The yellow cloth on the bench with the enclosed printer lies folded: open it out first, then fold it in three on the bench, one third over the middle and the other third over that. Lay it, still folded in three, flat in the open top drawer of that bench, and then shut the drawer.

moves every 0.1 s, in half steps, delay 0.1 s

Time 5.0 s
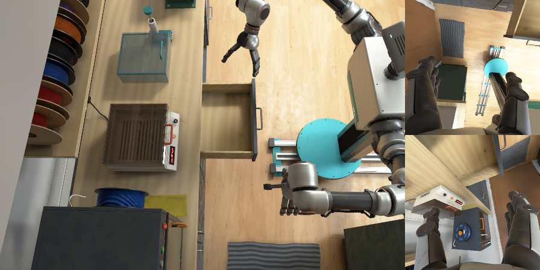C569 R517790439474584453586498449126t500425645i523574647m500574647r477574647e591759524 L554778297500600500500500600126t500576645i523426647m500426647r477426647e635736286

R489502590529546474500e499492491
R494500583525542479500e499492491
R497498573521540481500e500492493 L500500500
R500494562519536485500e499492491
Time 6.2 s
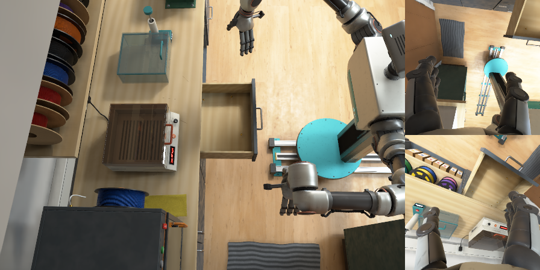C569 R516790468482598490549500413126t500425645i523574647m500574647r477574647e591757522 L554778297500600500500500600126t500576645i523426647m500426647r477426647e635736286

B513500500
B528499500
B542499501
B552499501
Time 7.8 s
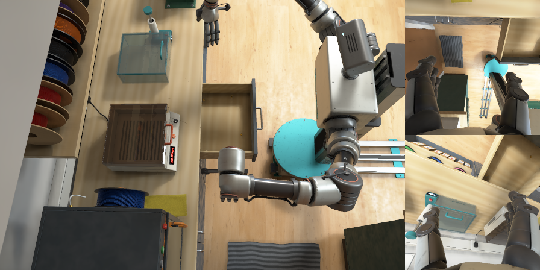C569 R480791484481598491542499409126t500425645i523574647m500574647r477574647e560757530 L503778310501600499508501600126t500576645i523426647m500426647r477426647e584736292

hold
hold
hold
hold
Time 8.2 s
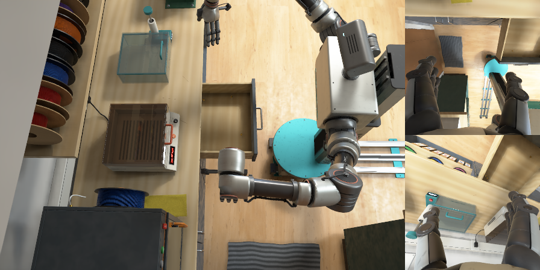C569 R481790482481598491542500409126t500425645i523574647m500574647r477574647e559757530 L504778309500600500508500600126t500576645i523426647m500426647r477426647e584736291

Li500499500r500499500
Li500492496r500492496
Li500483492r500483492
Li500481489r500481489
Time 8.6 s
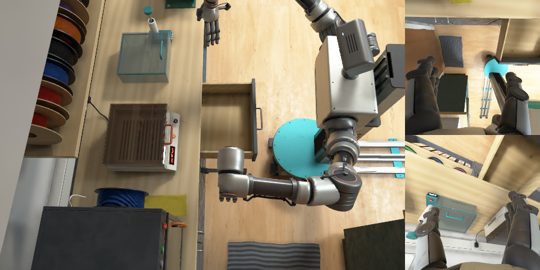C569 R481790482481598491542500409126t500425645i523574647m500574647r477574647e559757530 L504778309500600500508500600126t500576645i523414642m500426647r477414642e584736291

hold
Li500492494r500492494
Li500493494r500493494
hold
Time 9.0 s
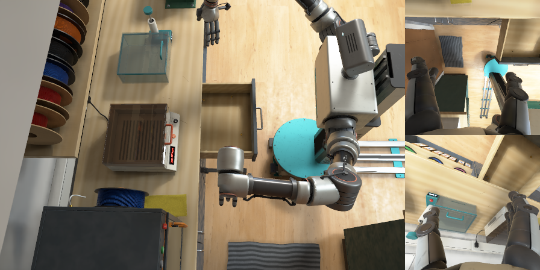C569 R481790482481598491542500409126t500425645i523574647m500574647r477574647e559757530 L504778309500600500508500600126t500576645i523406637m500426647r477406637e584736291

hold
R500500500i500501499r500501499 Li500495496r500495496
Ri500508496r500508496
Ri500514493r500514493
Ri500520489r500520489 Li500496497r500496497
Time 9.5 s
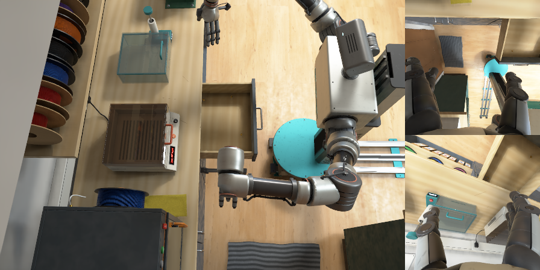C569 R481790482481598491542500409126t500425645i523580644m500574647r477580644e559757530 L504778309500600500508500600126t500576645i523402633m500426647r477402633e584736291

Ri500516491r500516491 Li500496496r500496496
Ri500513491r500513491 Li500496496r500496496
Ri500510493r500510493
Ri500507494r500507494
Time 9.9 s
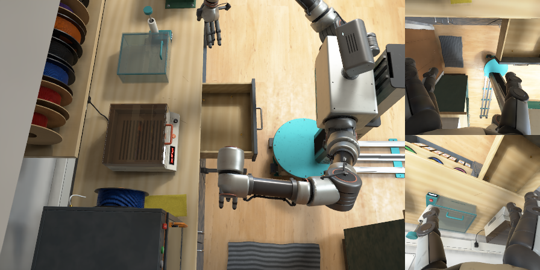C569 R481790482481598491542500409126t500424645i523598633m500574647r477598633e559757530 L504778309500600500508500600126t500576645i523398630m500426647r477398630e584736291

hold
R496508505498496501500t500503500i500502498m500498500r500502498 L485514503499492503500t500497500m500502500
R491524515498486504500t500508503i500499501m500487504r500499501 L455542508496476512500t500492503i500502502m500514504r500502502
R484540523496476505500t500501500i500501500m500499500r500501500 L430566514495464518500t500499500i500500501m500501500r500500501e468514502
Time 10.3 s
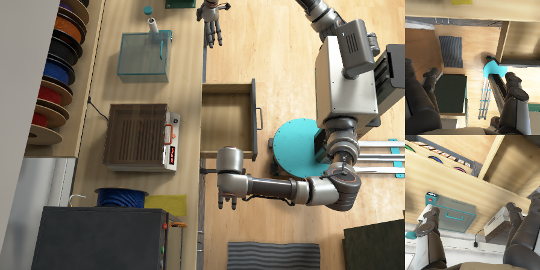C569 R480792483480597490546500411126t500427646i523602629m500571647r477602629e559759531 L500782309496600498500502600126t500573646i523398629m500429647r477398629e582736292

R481546526494474506500t500504499m500497499 L421574518494460520500t500496499m500503499e459528496
R481544526493476507500 L421574518495460522500t500498499m500500498e456526502
R485542524495476508500m500498499 L422574515494460523500e454528506
R486540523495474508500t500506499m500496499 L423572517494460523500t500494499i500499499m500504499r500499499e449524514
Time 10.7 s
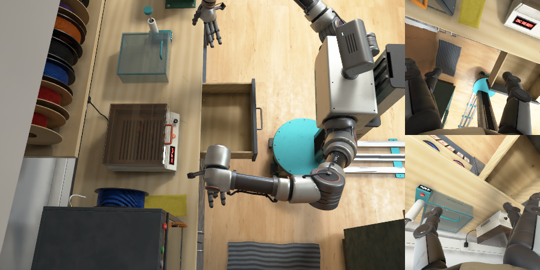C569 R476802489478596482562499422119t500431645i523601630m500567647r477601630e560767537 L482798313483598491470504595118t500569645i523399631m500433647r477399631e572742293

R482540524498472508500t500504500m500496500 L423574517495460522500t500496500i500498498m500504500r500498498e446528516
R479540523504470509500t500508500m500496500 L426568515494462520500t500492500m500505500e444538513
R477538520509468511500t500503500m500495500 L435558506495464518500t500496500m500505500e447538513
R477532515517464515500t500507500m500495500 L447544499497468514500t500494500m500505500e456526521
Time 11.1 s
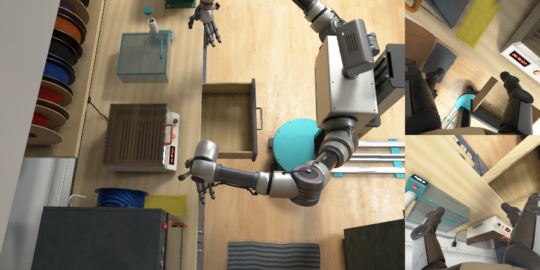C569 R472810494477595479579505438107t500438645i523601631m500562647r477601631e559773540 L467813316474595481444502583106t500563646i523400631m500439647r477400631e559749297

R475528514525462517500t500504500m500495500 L460532493498472508500t500494499m500505500e463518524
R473526513532460520500t500506500m500495500 L467524490498474504500t500493499m500505500e465518523
R472526511533458521500t500501500m500495500 L466522488498474504500t500499500m500505500e466518525
R470526510533456521500t500505500m500495500 L466524488498474504500t500496500m500505500
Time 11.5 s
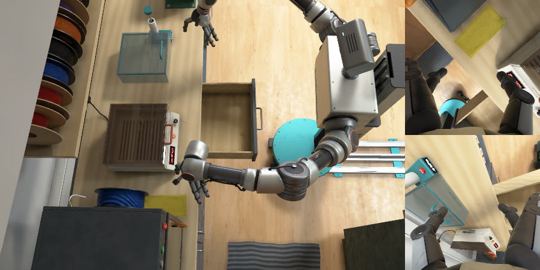C569 R466816497468594491591528469096t500442645i523601631m500556647r477601631e558773539 L459819314475593474428500569094t500557645i523400631m500444647r477400631e551753302

R469526511536456522500t500501500m500495500 L468524487497474502500t500499500m500505500
R475522509529464519500t500502500m500496500 L474518493497480502500t500497500
R489510505515482509500t500502500 L488508496498490501500t500497500
Rt500503500 Lm500502500
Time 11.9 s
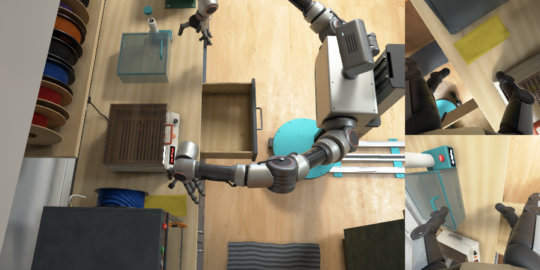C569 R460821499458591500591542499090t500444645i523601631m500551647r477601631e557774539 L453823312479593469419501558088t500555645i523400631m500449647r477400631e546756308

Rm500498500 Lt500492501i500500499m500515500r500500499
Rt500508500i500499500m500485500r500499500 Lt500499500i500498498m500501500r500498498
Rt500501500i500502498m500499500r500502498 Lt500499500i500496497m500498500r500496497
Rt500501500i500503497m500502500r500503497 L503500498i500496496m500497500r500496496
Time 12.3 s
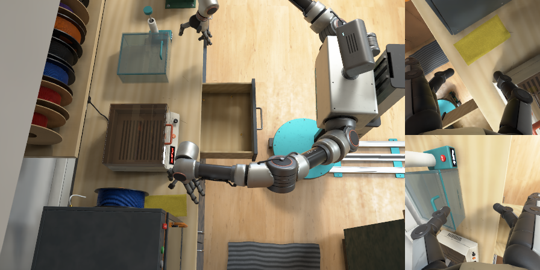C569 R461820499458591501591542499077t500449645i523599633m500543647r477599633e557774539 L454822312478593469419500558080t500552645i523401632m500453647r477401632e546756308

Ri500504496m500507500r500504496 L538496485502502499500t500497500
Ri500504496r500504496 L579490470503504498500t500495500i500500499m500510500r500500499
L603484464505504497500t500497500i500499499m500501500r500499499
L606484462507504496500t500493500m500505500e588488419
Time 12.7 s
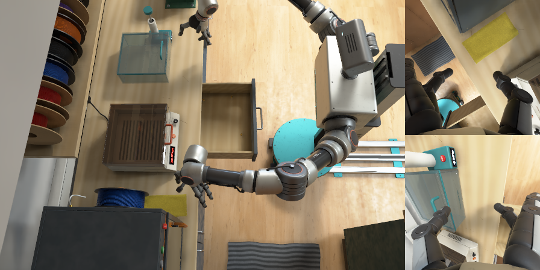C569 R461820499458591500591542499085t500448645i523599632m500550647r477599632e557774539 L468821306478593471420500560074t500549645i523399630m500457647r477399630e558751297

L603486464506504494500t500499500m500503500e589502421
L602488462506504494500t500490500i500502502m500518498r500502502e589508428
L604488461506504494500t500499500i500500501m500503500r500500501
L605486463506504494500t500494499m500505500
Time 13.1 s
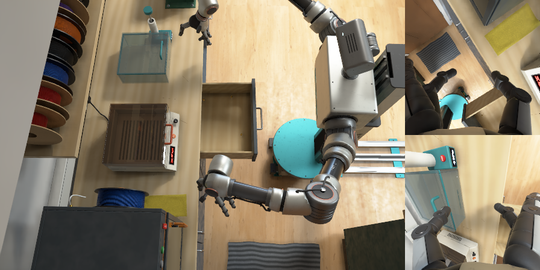C569 R461820499458591500591542499085t500448645i523599632m500550647r477599632e557774539 L490818298480595476422499563058t500543645i523398630m500467646r477398630e578753280

L605486463505504492500t500491500m500502501
L599488465505504492500t500489499
L562494479504504495500t500493499i500502502m500513498r500502502
L523498492t500499500i500500499m500502500r500500499
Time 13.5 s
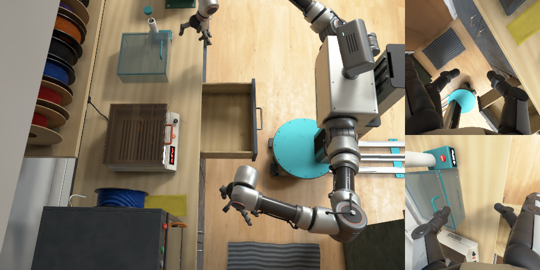C569 R461820499458591500591542499085t500448645i523599632m500550647r477599632e558774539 L509815292481596481425498566047t500535645i523398629m500470647r477398629e595762268

Lt500499500m500502500
Lt500497501m500496501
Lt500497500i500496497r500496497
L502500496i500496496r500496496
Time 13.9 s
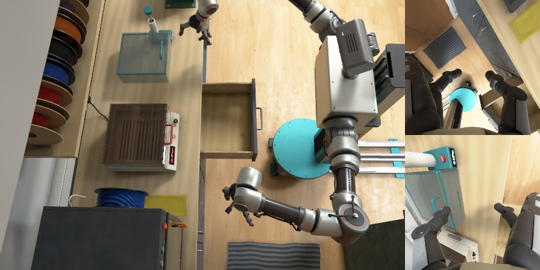C569 R461820499458591500591542499085t500448645i523599632m500550647r477599632e557774539 L509815292482596480425500566045t500533645i523400632m500471647r477401632e595762268

L503500493502498499500
L505498490502496499500i500499499r500499499
L507498486500496500500
L511498481501494502500
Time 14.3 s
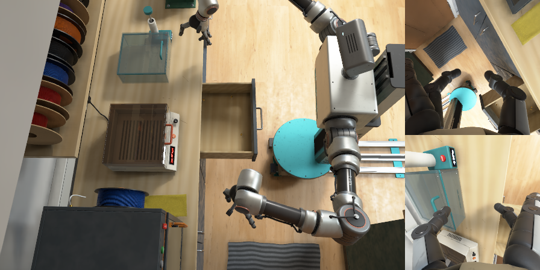C569 R461820499458591500591542499085t500448645i523599632m500550647r477599632e557774539 L511815289483597481423499564045t500533645i523397629m500470647r477397629e597763267

L517500475501494502500e522514490
L519500471503492501500e525512491
L519502471504492502500e526518488
L520504468504492502500e527522487
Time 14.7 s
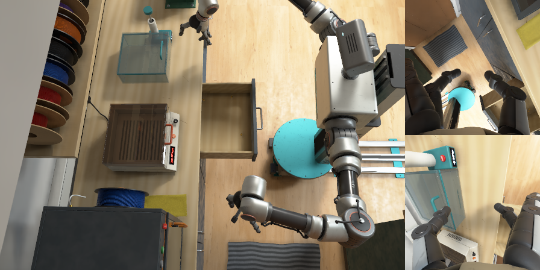C569 R461820499458591500591542499085t500448645i523599632m500550647r477599632e558774539 L514815283483597482420497560045t500533645i523397629m500470647r477397629e602767265

L523508469506490501500e527526487
L524512470506490501500e525532486
L520514473507492500500
L519516478507494500500
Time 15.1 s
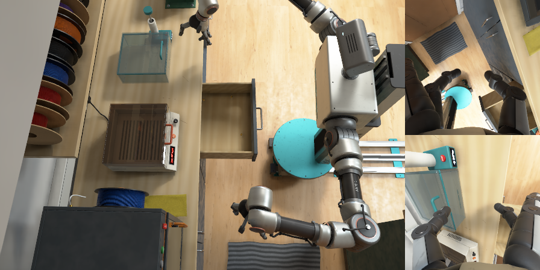C569 R461820499458591500591542499085t500448645i523599632m500550647r477599632e557774539 L519817277482597486416493554045t500533645i523397629m500470647r477397629e608775261

L517520482507494500500e514542489
L512522490509496499500e505546490
L507524496509498499500e499546491
L503524501509500499500e493548493
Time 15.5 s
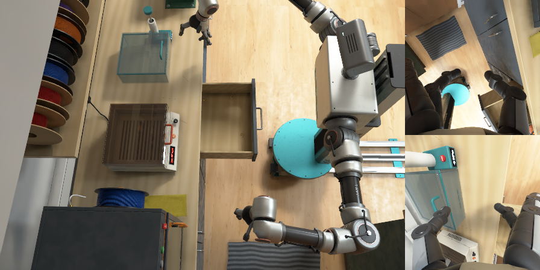C569 R461820499458591500591542499085t500448645i523599632m500550647r477599632e558774539 L522822274483598493414489551045t500533645i523397629m500470647r477397629e610784259

L497522509507502500500e488550493
L491520515506502498500e482546495
L485516521506504498500e472540497
L481512526503508498500e467536500
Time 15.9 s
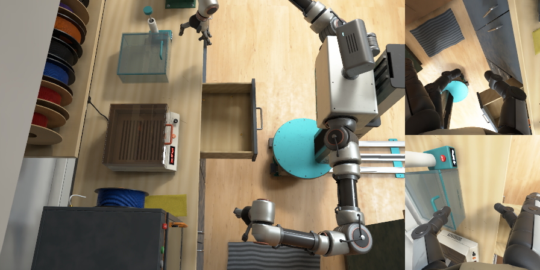C569 R461820499458591500591542499085t500448645i523599632m500550647r477599632e557774539 L520826278483599498415487552045t500533645i523397629m500470647r477397629e606794258

L478506529502508499500
L477502531500508500500
L476500532500508500500e459520507
Re502496499 L476496532497508499500e461504506
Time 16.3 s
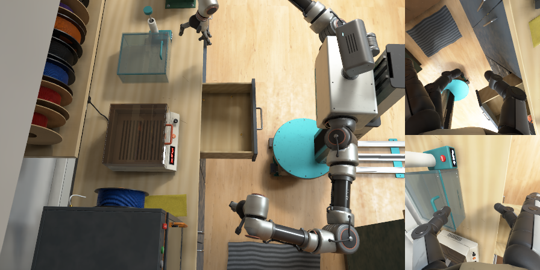C569 R461820499458591501591542499085t500448645i523599632m500550647r477599632e557774539 L515827284483599500419487557045t500533645i523397629m500470647r477397629e598800259

L478492529494508499500e463496510
Re499500498 L477484531492508498500e461490509
L478482529492506498500e464486511
L482484524491506501500e469486511
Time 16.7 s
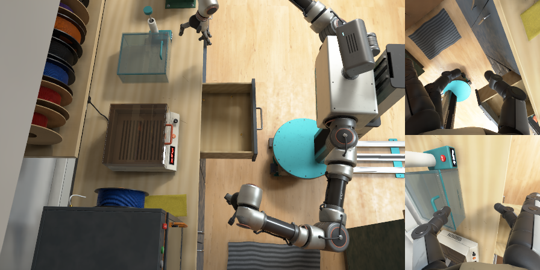C569 R461820499458591501591542499085t500448645i523599632m500550647r477599632e558773539 L511825290485599495422491562045t500533645i523397629m500470647r477397629e590798261

L484482520491506501500e473482510
L488480515490504499500e478478510
L489480512490502499500e479478509
L490480511491502501500e485480507
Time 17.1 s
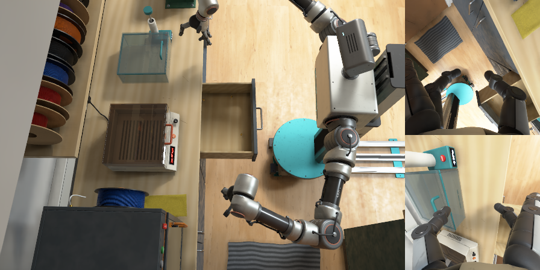C569 R461820499458591501591542499085t500448645i523599632m500550647r477599632e558774539 L508821294484598489424495565045t500533645i523397629m500470647r477397629e585794263

L491480508491502501500e485480507
L494480506491500501500e485482507
L496484505493500500500e493482504
L497488502494500502500e493486504
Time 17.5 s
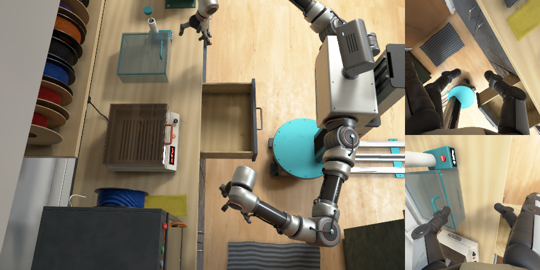C569 R461820499458591501591542499085t500448645i523599632m500550647r477599632e558773539 L506817295484597483424499565045t500533645i523397629m500470647r477397629e582789264

L498490501496500501500e495492503
R500500500 L500494500497500499500e495494503
Le501492502
L498498501
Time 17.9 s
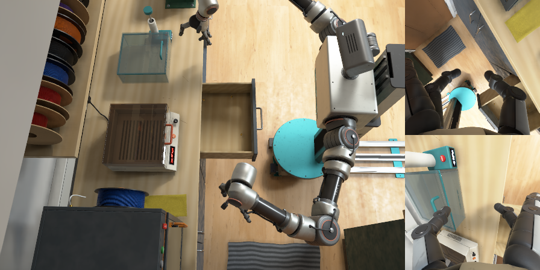C569 R461820499458591501591542499085t500448645i523599632m500550647r477599632e558774539 L506815295483597481424500565045t500533645i523397629m500470647r477397629e581788265

hold
L500500500
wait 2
L462518501498496501500
L427536502497492502500
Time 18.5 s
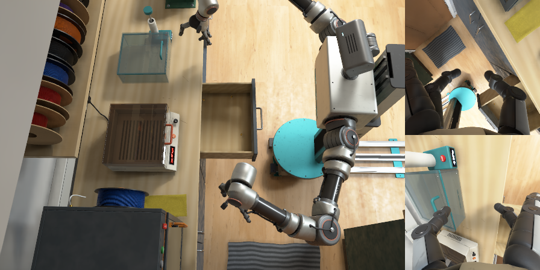C569 R461820499458591501591542499085t500448645i523599632m500550647r477599632e558774538 L505815295483597481424500565045t500533645i523397629m500470647r477397629e579787266

L411544503497488502500
L408544502497488502500
L410544501496488505500
L413542502496490505500
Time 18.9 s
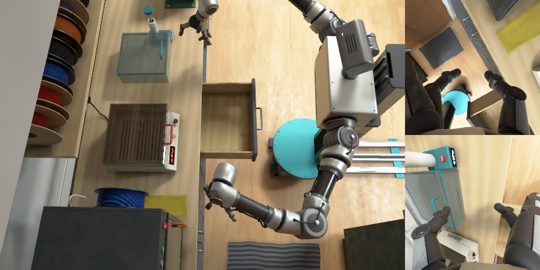C569 R461820499458591501591542499085t500448645i523599632m500550647r477599632e558774538 L486825296485596477419501558045t500533645i523397629m500470647r477397629e566786273

L413542502496490505500
L411544503496488505500
L410544501496488505500
L410542501496490505500
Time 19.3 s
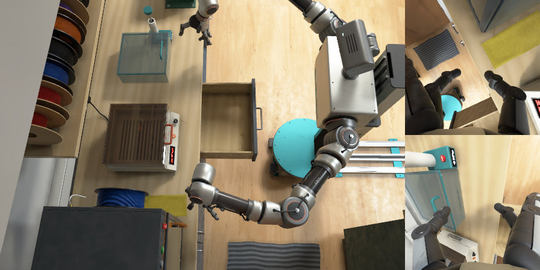C569 R461820499458591501591542499085t500448645i523599632m500550647r477599632e558774538 L467834296485595473414501551045t500533645i523397629m500470647r477397629e551787284

L415542501496490505500
L420544502495490503500
L441546500495494503500
L461546499498496504500
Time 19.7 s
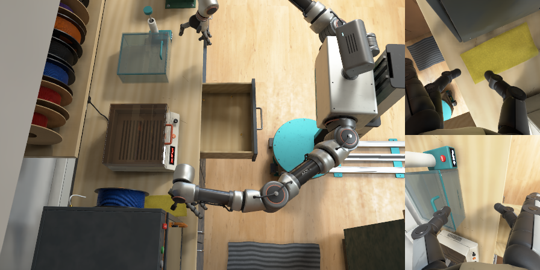C569 R461820499458591501591542499085t500448645i523599632m500550647r477599632e558774538 L449845296486594469411501545045t500533645i523397629m500470647r477397629e538791299

L480540494
L491534494
L496526498
L498522501
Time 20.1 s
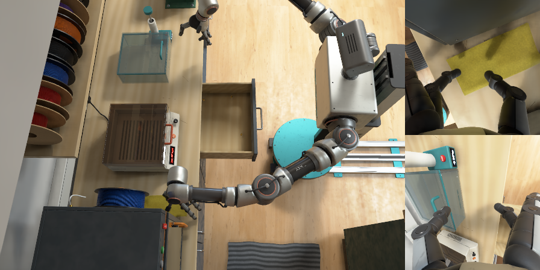C569 R461820499458591501591542499085t500448645i523599632m500550647r477599632e558774538 L446851295485594469410500544045t500533645i523397629m500470647r477397629e536795302

L498520501
L500518500
L500512500
hold
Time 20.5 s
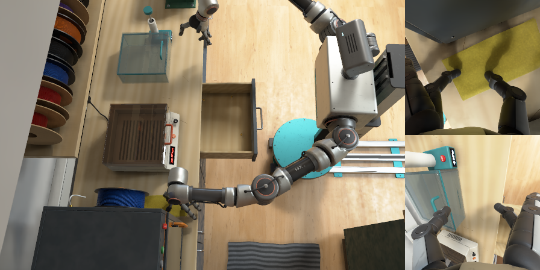C569 R461820499458591500591542499085t500448645i523599632m500550647r477599632e558774538 L446855295485594469410500544044t500533645i523397629m500470646r477397629e536796302

Lm500499500
hold
R500502500t500504500i500503497m500498500r500503497
R504506507t500506500m500495500 L504508499
R510510512t500509500m500493500 L508508502502498499500m500499501
